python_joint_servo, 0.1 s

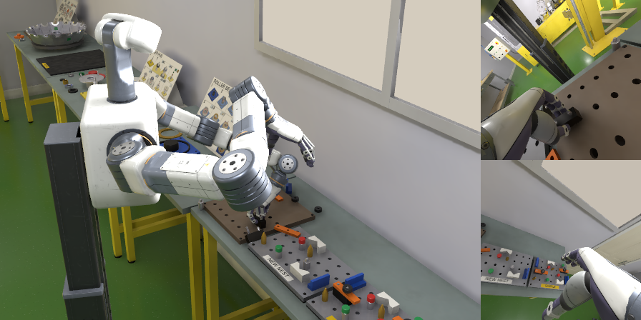R joints 108 50 -81 128 -103 93 -103, 461 -150 454, 0 0 -100, 100 0 0, 96, tips 15 -12 123, 21 106 124, 4 106 125, -13 107 122, -28 104 102. L joints 48 33 -65 64 88 -101 -132, 468 247 32, -3 -1 -100, 93 37 -3, 17, tips 15 -31 124, 24 -63 125, 6 -63 125, -10 -40 59, -21 -40 53. Torso joints 887. Base. Camera 133 -1459 1126, 14 88 -44, 99 -16 -1
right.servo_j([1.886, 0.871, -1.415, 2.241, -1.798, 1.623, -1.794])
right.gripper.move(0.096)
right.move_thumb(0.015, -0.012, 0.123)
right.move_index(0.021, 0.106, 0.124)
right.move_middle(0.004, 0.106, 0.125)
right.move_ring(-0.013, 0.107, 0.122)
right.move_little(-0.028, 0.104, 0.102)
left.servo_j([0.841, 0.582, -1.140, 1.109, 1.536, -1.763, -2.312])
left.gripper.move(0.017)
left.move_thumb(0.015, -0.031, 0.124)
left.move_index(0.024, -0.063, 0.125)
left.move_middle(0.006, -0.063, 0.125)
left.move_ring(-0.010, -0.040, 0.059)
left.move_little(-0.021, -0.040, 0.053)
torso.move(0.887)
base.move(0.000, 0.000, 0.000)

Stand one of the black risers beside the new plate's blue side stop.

right.servo_j([1.887, 0.873, -1.414, 2.243, -1.797, 1.624, -1.793])
left.servo_j([0.835, 0.625, -1.076, 1.193, 1.593, -1.749, -2.140])
left.gripper.move(0.002)
left.move_thumb(0.017, -0.047, 0.119)
left.move_index(0.023, -0.056, 0.123)
left.move_middle(0.006, -0.054, 0.122)
left.move_ring(-0.010, -0.041, 0.058)
